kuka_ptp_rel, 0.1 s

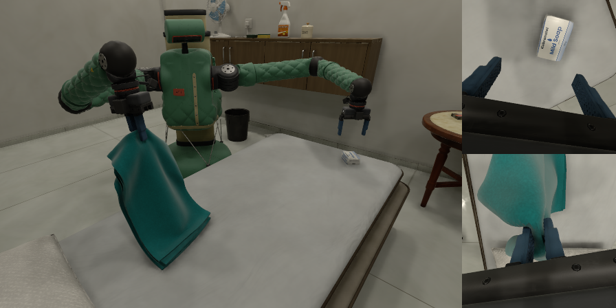R joints 91 19 -67 69 83 -105 74, 949 -37 344, 6 10 -99, 43 90 12, 15. L joints 58 100 -61 100 94 -86 -4, 534 811 162, 0 0 -100, 9 100 0, 100. Torso joints 170. Camera 1639 200 614, -90 3 -44, 4 100 -2

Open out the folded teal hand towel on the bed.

R: PTP_REL {A1 1.55, A2 -0.40, A3 -1.01, A4 -1.22, A5 1.31, A6 -0.38, A7 -2.29}
R: GRIP(8.6)
L: PTP_REL {A1 -0.03, A2 0.01, A3 -0.07, A4 0.02, A5 -0.01, A6 0.11, A7 0.01}
SET_torso({t1 1.0})
